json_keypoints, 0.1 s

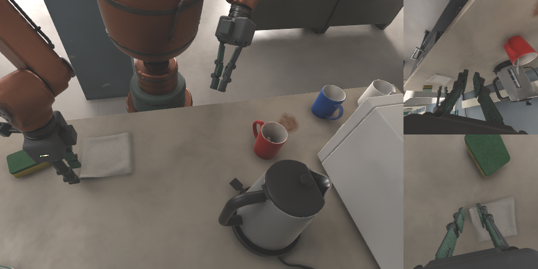R 268 -654 48, 1 0 -100, -71 70 0, 34. L 455 -241 151, 15 -65 -74, 94 -14 31, 17. Camera 675 -750 643, -27 53 -81, 84 54 8
{"right": {"points": [267.2, -654.2, 167.6, 287.2, -673.3, 47.8, 248.5, -635.2, 47.5]}, "left": {"points": [437.0, -162.1, 240.0, 472.2, -243.1, 156.7, 437.3, -237.9, 145.2]}}

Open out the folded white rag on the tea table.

{"right": {"points": [267.5, -654.6, 150.1, 287.4, -673.7, 30.2, 248.8, -635.7, 30.0]}, "left": {"points": [437.4, -162.5, 239.9, 472.6, -243.5, 156.5, 437.8, -238.4, 145.1]}}
